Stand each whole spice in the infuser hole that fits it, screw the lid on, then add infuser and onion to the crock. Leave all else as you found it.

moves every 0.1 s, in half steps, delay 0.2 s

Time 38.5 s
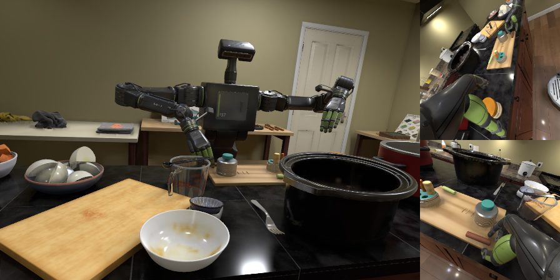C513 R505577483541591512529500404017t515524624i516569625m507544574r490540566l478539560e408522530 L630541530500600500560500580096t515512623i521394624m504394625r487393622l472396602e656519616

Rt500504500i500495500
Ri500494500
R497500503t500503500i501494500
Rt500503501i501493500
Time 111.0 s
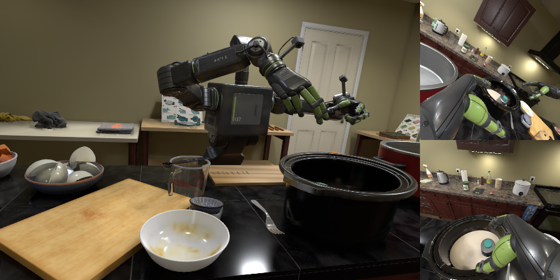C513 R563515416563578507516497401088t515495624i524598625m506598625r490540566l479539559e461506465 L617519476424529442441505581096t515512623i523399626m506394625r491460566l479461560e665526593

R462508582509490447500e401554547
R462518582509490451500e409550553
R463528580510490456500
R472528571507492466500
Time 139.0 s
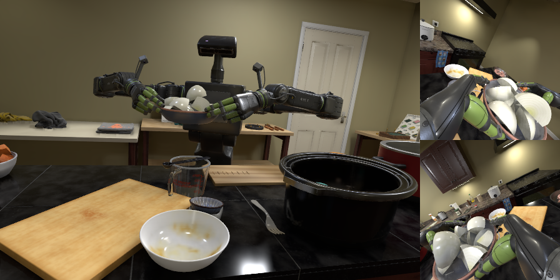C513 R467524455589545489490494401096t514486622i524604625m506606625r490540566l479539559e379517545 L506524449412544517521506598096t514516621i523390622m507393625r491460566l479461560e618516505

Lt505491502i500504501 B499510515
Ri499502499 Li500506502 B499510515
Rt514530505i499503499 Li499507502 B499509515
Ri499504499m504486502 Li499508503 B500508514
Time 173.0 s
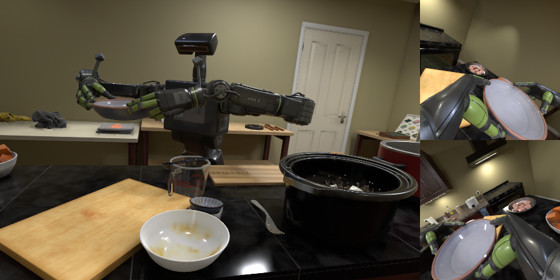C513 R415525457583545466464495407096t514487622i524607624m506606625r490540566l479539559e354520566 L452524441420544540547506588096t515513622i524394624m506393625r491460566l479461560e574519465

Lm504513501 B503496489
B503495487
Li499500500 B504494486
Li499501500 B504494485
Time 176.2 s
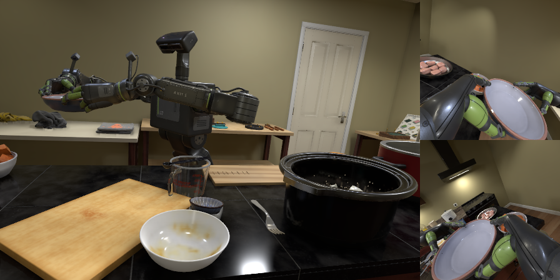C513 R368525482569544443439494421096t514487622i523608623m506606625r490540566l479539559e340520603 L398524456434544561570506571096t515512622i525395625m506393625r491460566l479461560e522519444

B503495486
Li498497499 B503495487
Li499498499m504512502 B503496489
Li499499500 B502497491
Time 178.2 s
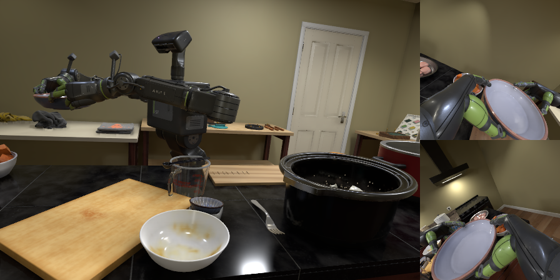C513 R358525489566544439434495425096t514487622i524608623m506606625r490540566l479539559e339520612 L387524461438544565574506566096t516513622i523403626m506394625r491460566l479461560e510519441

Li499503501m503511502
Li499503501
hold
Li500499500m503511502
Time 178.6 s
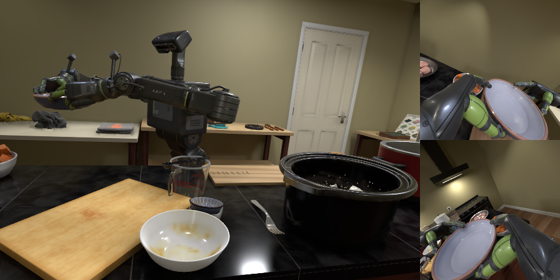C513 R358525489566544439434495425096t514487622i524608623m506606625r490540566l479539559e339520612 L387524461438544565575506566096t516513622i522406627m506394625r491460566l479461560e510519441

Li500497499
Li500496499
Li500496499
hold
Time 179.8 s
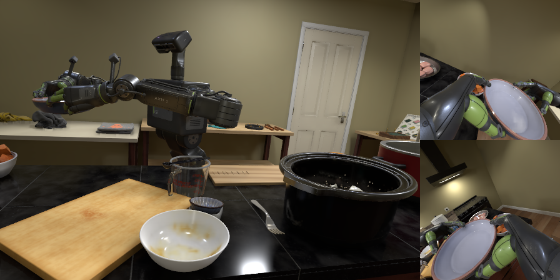C513 R364529480563545436431494428096t514487622i524608623m506606625r490540566l479539559e337521603 L391529451441544568577506563096t515512622i523401626m506393625r491460566l479461560e513525442

R559530426500508500500 L529532431500512500500i500502501
R556530426499508501500 L528530432497512500500i499501500
R556528426500508503500e519534401 L528530435496512499500e476514496
R558530428503508503500e526526402 L528530435494512497500
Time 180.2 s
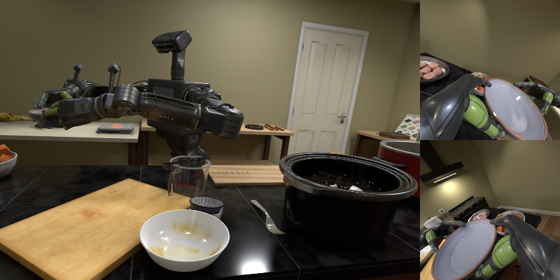C513 R374537464558545432426494433096t514488622i524608623m506607625r490540566l479539559e338529584 L399537432446545572582506557096t516513622i524402626m506393625r491460566l479461560e513532442

R559528426504508504500e533522401 L528528435494514497500i500501501m503512502
R559528426504508504500e541522402 L525530435494514497500i500502501
R553534432504508504500i500503498e543524414 L522534440494512497500i500501500
R548540440504506504500i500503498e545522423 L520540452492510497500i500497499
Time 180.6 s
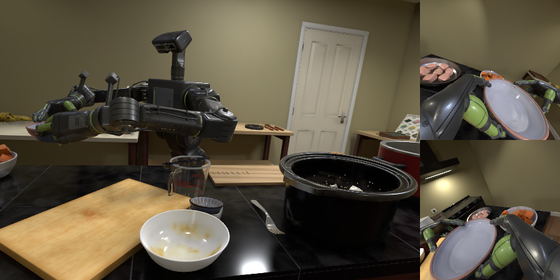C513 R384545448551550430422494438096t514488622i524608623m506607625r490540566l479539559e345534565 L407544415453549574586506551096t516513622i523403627m506394625r491460566l479461560e507533441

R538550456507504507500i500503498e539520440 L511550472490510496500i500492498
R528552472507502507500e531518457 L504554490489508494500i501492498
R518546487504500504500 L499548504492506497500i500494498
R513532496 L496534513496504499500i500495498
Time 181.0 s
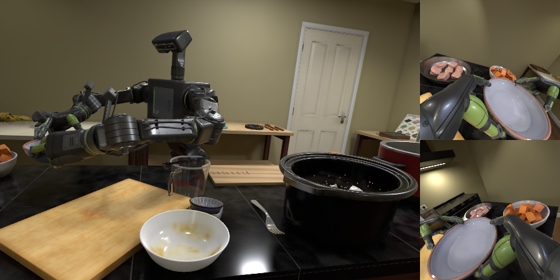C513 R391556438546557431419494441096t514488622i524608623m506607625r490540566l479539559e352539553 L411556404458555572588506546096t515513622i524398626m506393625r491460566l479461560e499535441

R510516499500498500500 L493516516i500494498
L493504516
Li499493498
hold
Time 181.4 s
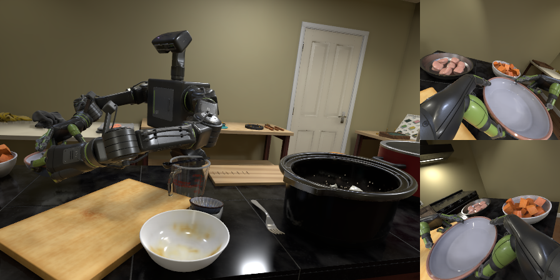C513 R391562438545558432419494441096t514488622i524608623m506607625r490540566l479539559e353541553 L412561404459557571589506546096t515513622i525396625m506393625r491460566l479461560e498537441

Rm503494502 Li498495498
Li498495498
Le490494499
Le492486497
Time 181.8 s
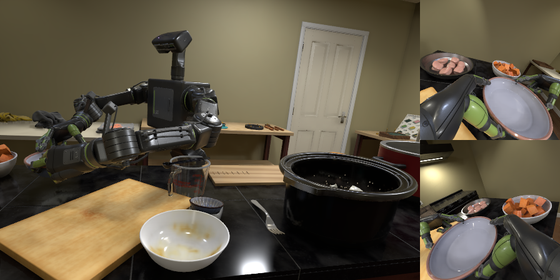C513 R391562438545558432419494441096t514488622i524608623m506607626r490540566l479539559e353541553 L412562404459557571589506546096t515513622i525395625m506393625r491460566l479461560e498537441

Ri500504498m504493501 Li498495498e493480496
Lm504512501e493478496
hold
Le490486499
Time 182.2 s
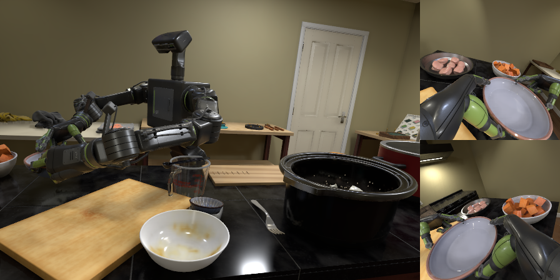C513 R391562438545558432419494441096t514488622i524608623m506607626r490540566l479539559e353542553 L412562404459557571589506546096t515513622i524393624m506393625r491460566l479461560e499533440

Rm504493500 Li498497499m505512501
hold
hold
Li497498499
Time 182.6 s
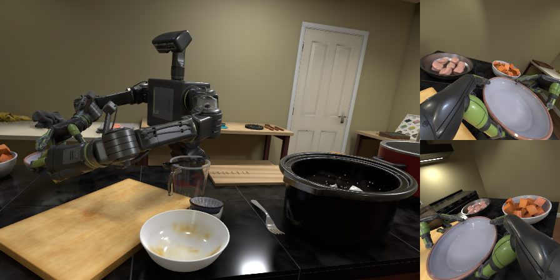C513 R391562438545558432419494441096t514488622i524608623m506607625r490540566l479539559e353541553 L412561404459557571589507546096t515513622i524393624m506394625r491460566l479461560e499531440

Ri499504497 Lm505512502
hold
Li497499500
R508498497m504493502 L493500516
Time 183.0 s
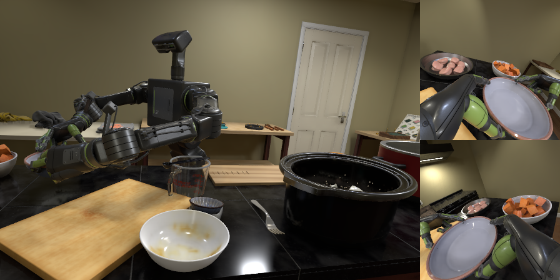C513 R391562438545558432419494441096t514488622i524608623m506607625r490540566l479539559e353541553 L412561404459557571589507546096t515513622i524393624m506393625r491460566l479461560e499531440

R508512497 L493514516
R508526500 L493526513e482530504
R507532499 L492532514
R507530499 L493532516
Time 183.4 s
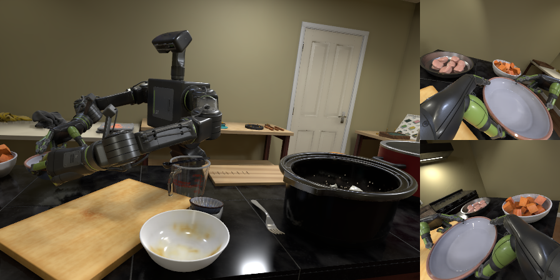C513 R391566438545558432419494441096t514488622i524608623m506607625r490540566l479539559e354544553 L412565404459557571589507546096t515513622i524394624m506394625r491460566l479461560e498534440

R510520499 L493522516
R510512499e508506491 L493516516e484522504
R510508499e507502490 L493510516e483522503
R508506497m504492501 L493510516i497499499e483516503
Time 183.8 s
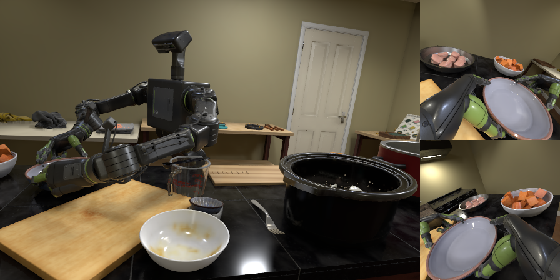C513 R391572438545558432419494441096t514488622i524608623m506607625r490540566l479539559e355548554 L412571404459557571589507546096t515513622i524394624m506394625r491460566l479461560e497538441

R508502497 Lm506512501
hold
hold
hold
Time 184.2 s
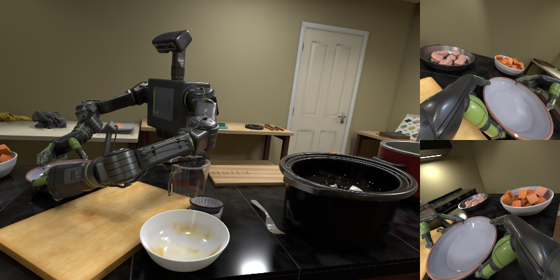C513 R391573438545558432419494441096t514488622i524608623m507607625r490540566l479539559e355548554 L412573404459557571589507546096t515513622i524395624m506394625r491460566l479461560e496540441

Ri498503498 Li497497499
Rm503492501 Lm505511501
hold
Li496498499
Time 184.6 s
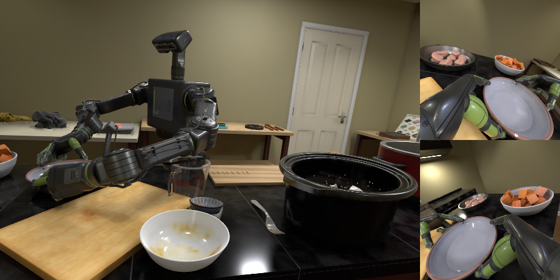C513 R391573438545558432419494441096t514488622i524608623m507607625r490540566l479539559e355548554 L412573404459557571589507546096t515513622i524394624m506394625r491460566l479461560e496540441

Ri498504498
hold
hold
hold
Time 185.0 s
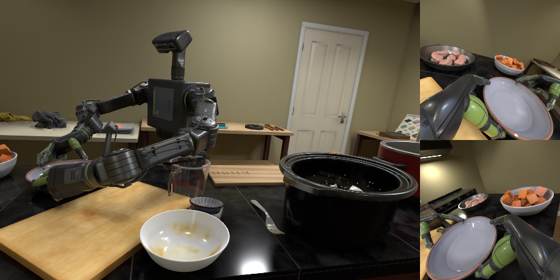C513 R391573438545558432419493441096t514488622i524608623m507606625r490540566l479539559e355548554 L412573404459557571589507546096t515513622i524394624m506394625r491460566l479461560e496540441

Lm506511502
hold
hold
hold
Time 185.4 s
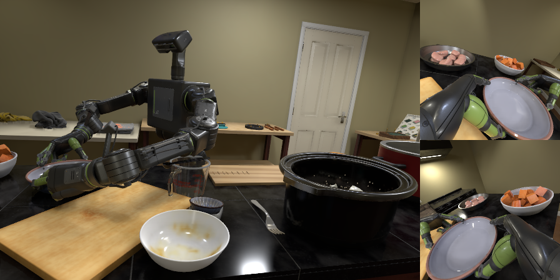C513 R391573438545558432419493441096t514488622i524608623m506606625r490540566l479539559e355548554 L412573404459557571589507546096t515513622i524394624m506394625r491460566l479461560e496540441

hold
Li495498499
R508496500 L492496511
R501494507 L496494501500504500500
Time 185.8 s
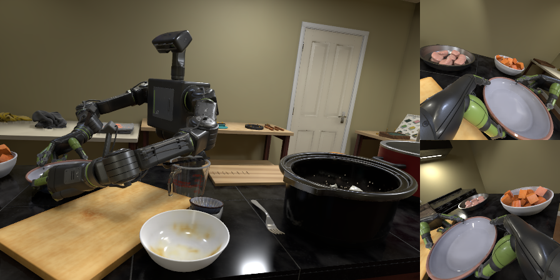C513 R391573438545558432419493441096t514488622i524608623m506606625r490540566l479539559e355548554 L412573404459557571589507546096t515513622i524394624m506394625r491460566l479461560e496540441

R494486517 L500486494500506500500m505511501
R489470523m502493501 L503466489
R489452523t500500501i500501500 L504446490m504510501
R492432520t498498501i501499501m499502500e480458509 L506428497m502506500
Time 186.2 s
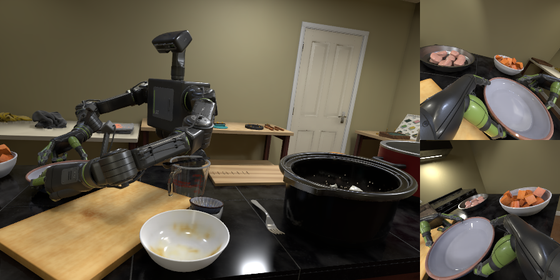C513 R390570440546557432420494441096t518492623i522608623m509600626r490540566l479539559e353547556 L412570402461557572590507543096t517512622i522394624m509398626r491460566l479461560e490538441

R494416520t497497500m498506499e480448506 L507420504t499500501i501499500m499495500
R497414531t498497499i501498501m498506499e479448513 L511420514t497503501i502499500m498492499
R500420545e477452523 L516422524i502500500m498493499
R503426557m499502500e476456533 L519426535m497496499e547488498
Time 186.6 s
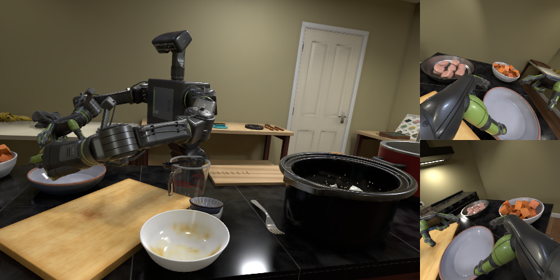C513 R389554445546557432420494441096t516489623i523605624m507604626r490540566l479539559e348537559 L413554402461557572590507543096t517511623i522394624m509398626r491460566l479461560e495531440

R506432565e479462533 L521430544i501500500e550490501
R505436569e479464538 L521434547e550482504
R505438569e480464543 L521434547
R503440565e485462538 L520438542
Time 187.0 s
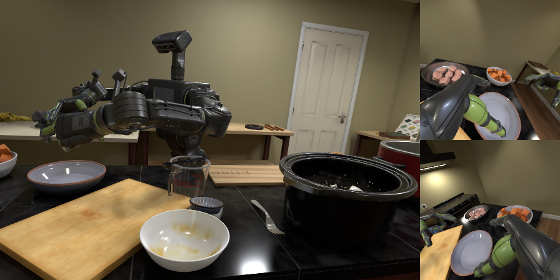C513 R389539458546557432420494441096t515488623i523606624m506606625r490540566l479539559e343528567 L418539410461557572590507543096t515512623i523396625m506394625r491460566l479461560e507528441

R503446557 L517444537
R503460545500500500500 L513460530501502499500
R503468531 L509468520
R500484517 L503486511
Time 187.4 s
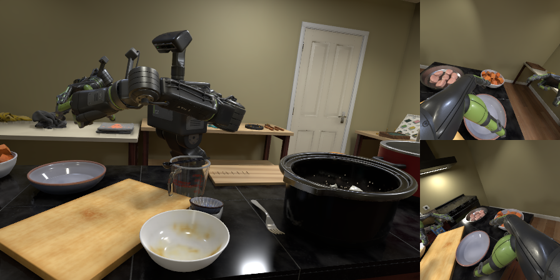C513 R390528470545557432420493441096t515488623i524606624m506606625r490540566l479539559e340521575 L422528417461557572590506543096t515512623i524396625m506394625r491460566l479461560e515524442

hold
R500498503
L501498504
hold
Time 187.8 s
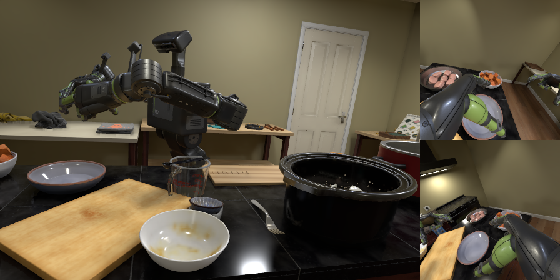C513 R390526472545557432420493441096t515488623i524606624m506606625r490540566l479539559e340520576 L422526418462557573590506543096t515512623i524396625m506394625r491460566l479461560e515523442

hold
R501498504
hold
hold
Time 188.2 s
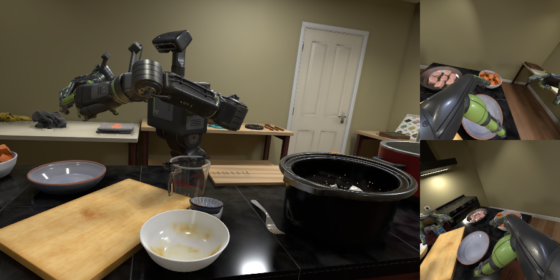C513 R390526472546557432420493441096t515488623i524606624m506606625r490540566l479539559e340520576 L422526419462557573590506543096t515512623i524396625m506394625r491460566l479461560e516524442

hold
hold
hold
hold
